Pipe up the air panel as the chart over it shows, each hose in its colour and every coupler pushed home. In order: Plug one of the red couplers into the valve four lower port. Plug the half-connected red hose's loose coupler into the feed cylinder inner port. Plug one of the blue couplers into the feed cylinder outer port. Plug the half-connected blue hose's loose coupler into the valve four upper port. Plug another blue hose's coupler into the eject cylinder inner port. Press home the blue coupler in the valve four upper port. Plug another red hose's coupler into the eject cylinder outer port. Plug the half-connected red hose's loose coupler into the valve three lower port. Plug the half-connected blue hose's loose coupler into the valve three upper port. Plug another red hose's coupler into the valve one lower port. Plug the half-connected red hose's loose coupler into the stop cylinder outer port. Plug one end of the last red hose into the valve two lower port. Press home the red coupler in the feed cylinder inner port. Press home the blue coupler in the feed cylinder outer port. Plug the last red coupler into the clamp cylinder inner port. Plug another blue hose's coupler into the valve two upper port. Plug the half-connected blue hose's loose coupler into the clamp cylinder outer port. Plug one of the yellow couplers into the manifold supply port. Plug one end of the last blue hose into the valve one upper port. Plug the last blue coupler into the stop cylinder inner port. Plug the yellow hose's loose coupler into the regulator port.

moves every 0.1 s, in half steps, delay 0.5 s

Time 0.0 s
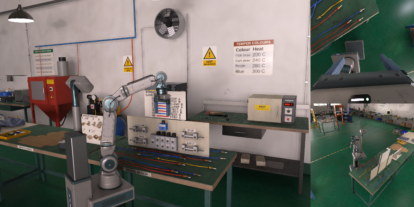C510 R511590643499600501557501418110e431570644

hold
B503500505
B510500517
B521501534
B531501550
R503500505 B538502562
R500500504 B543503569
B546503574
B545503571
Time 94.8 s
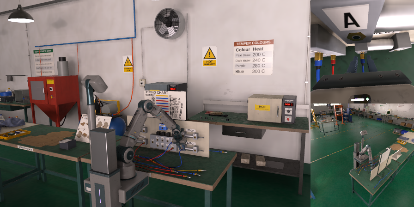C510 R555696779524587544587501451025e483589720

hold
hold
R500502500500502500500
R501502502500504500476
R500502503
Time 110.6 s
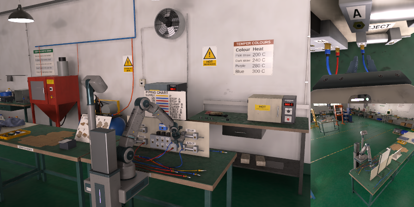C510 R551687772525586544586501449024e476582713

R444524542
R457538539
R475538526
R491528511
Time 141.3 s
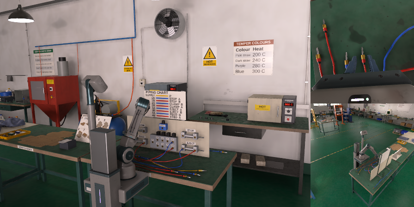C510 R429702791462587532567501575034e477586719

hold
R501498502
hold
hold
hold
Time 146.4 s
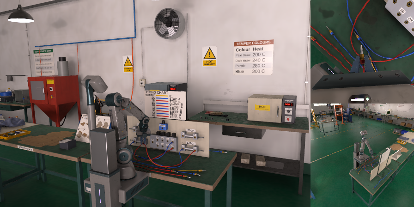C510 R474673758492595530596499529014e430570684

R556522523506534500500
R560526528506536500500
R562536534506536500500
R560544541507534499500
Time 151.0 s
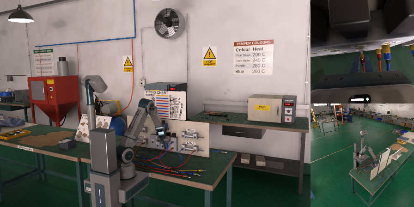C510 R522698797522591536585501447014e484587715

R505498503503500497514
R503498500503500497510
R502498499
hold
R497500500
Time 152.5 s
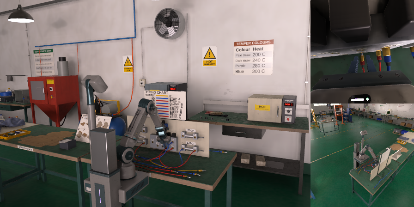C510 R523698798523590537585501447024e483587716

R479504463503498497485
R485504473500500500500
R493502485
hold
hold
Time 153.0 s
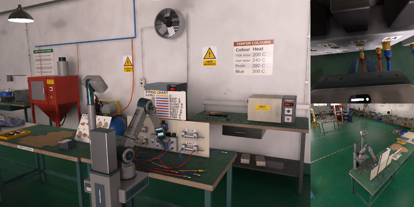C510 R521699795524588541586501449024e480585715

R501498504
R505498509
R508500512
R509500514
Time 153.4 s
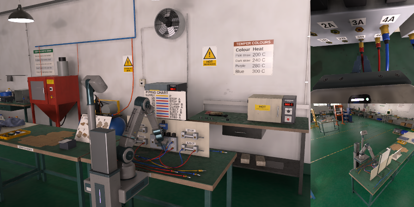C510 R518699789525587543586501450008e476583713

R510498515
R511500519
R511500522
R512498524
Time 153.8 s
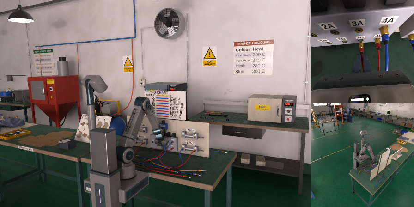C510 R518699790525587543586501450008e477583713

R514500517
R513500515
R511498517
R510498515
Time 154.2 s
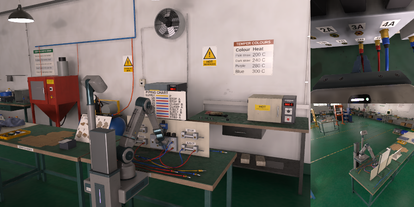C510 R519699791524587542586501450008e479584713

hold
hold
hold
R506498508
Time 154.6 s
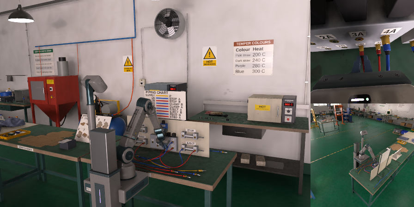C510 R521699794524587542586501450010e480585715

R501500502
R498500494
R494498490
hold
R498498494
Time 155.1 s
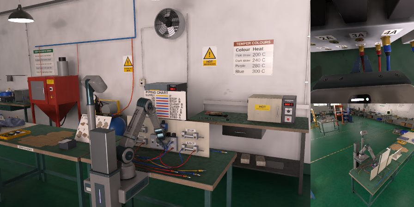C510 R521699794524588542586501450010e481585715

R499500498
R499500498500500500492
hold
hold
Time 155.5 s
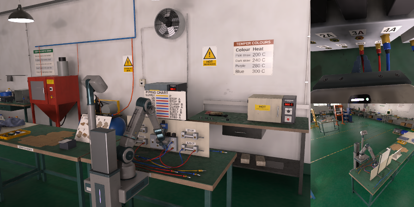C510 R520699793524587543586501450008e479584714

hold
hold
R499500496
R496500493
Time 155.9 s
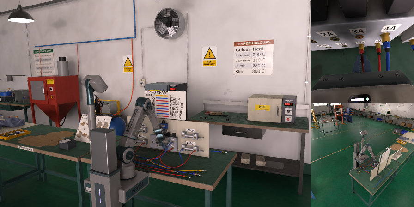C510 R520699793524587543587501450007e479584714

R495498491
hold
R495500494
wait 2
R498500494
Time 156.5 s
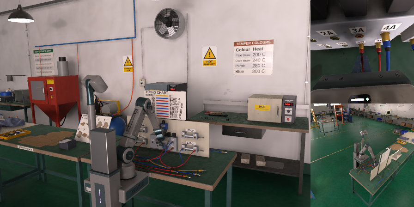C510 R520699792524587544587501450006e478584714

hold
hold
hold
R498498494498502501521
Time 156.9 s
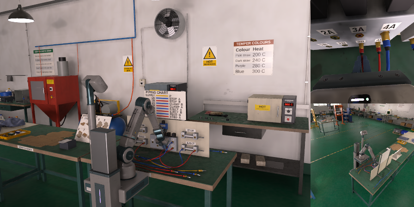C510 R519699792525586544587501450006e478584714

R496498495
hold
R500498503
hold
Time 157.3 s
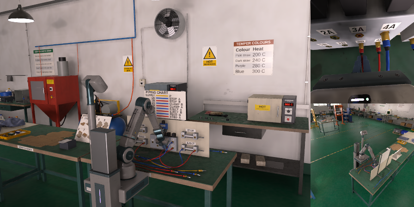C510 R520699792525586544587501450006e478584714

hold
hold
R497488497
R495472494500498500500
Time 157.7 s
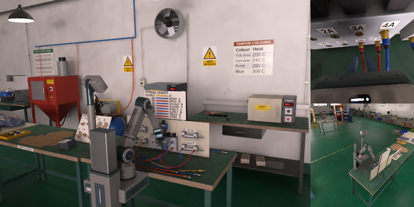C510 R519699791525587543586501449027e478583714

R488452489502492499500
R478440487500486500500
R465438483500478500500
R455442478500470500500
R451454479500466500500
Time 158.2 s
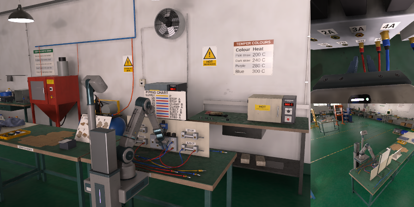C510 R519698792524587543586501449027e478583713

R452464480498464501503e518496435
R450474485500464503500
R452480483501464502496
R450484482500464500500
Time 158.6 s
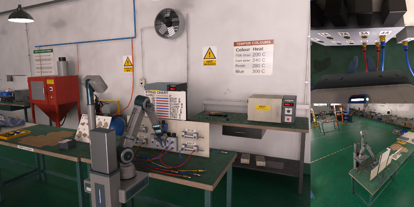C510 R515687789521587545591501458027e477579701

R452488483500464500500
R453492485501466502500
R451496486500466503500
R448498489498464501500
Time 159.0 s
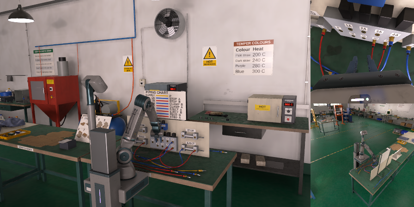C510 R505679784509587549598501481030e479577688

R447502490500464500500
R447510493500466500500
R448518497500466500500
R448526500498464501500
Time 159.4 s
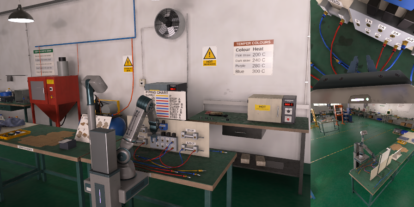C510 R495676781496587550600500507025e483578679

R446532498498464501500
R443538501501466502500
R439544502501466502500
R440554504500466500500
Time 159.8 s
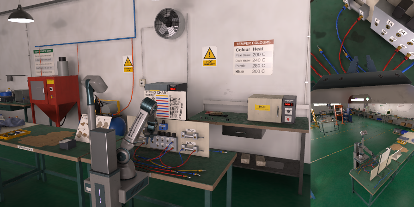C510 R484676779484587547595500531025e490581676

R444564505500468500500
R459566504500474500500
R474562501500484500500
R489546499500492500500
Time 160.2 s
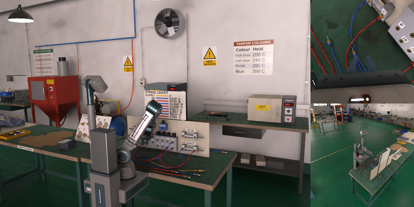C510 R473683779472587541584501555025e499587680

R494528500
R500512500
hold
hold
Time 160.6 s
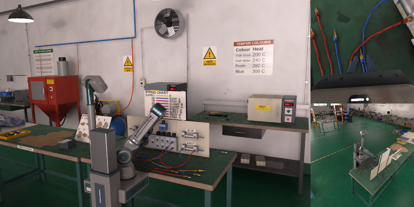C510 R461696780463587534569501572025e506594692

hold
hold
R503510500
R503522500
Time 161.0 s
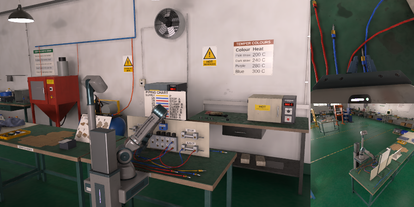C510 R460702780462587533567501574025e508597697

R501528502
R500524503
R501514502
hold
R500500500
R500500500500498500475
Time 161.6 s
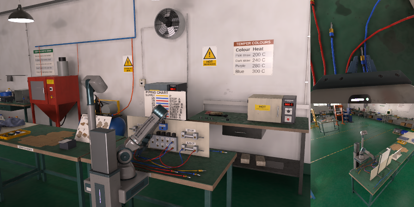C510 R460705780462587533567501574025e508598698

hold
R500500500
hold
hold
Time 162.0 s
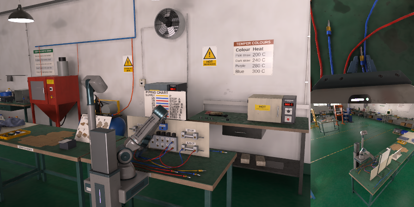C510 R460708780462587533567501574025e508599701

hold
R503490497500502500500
R509478495
R517464489499506498500
R525450484499510498500
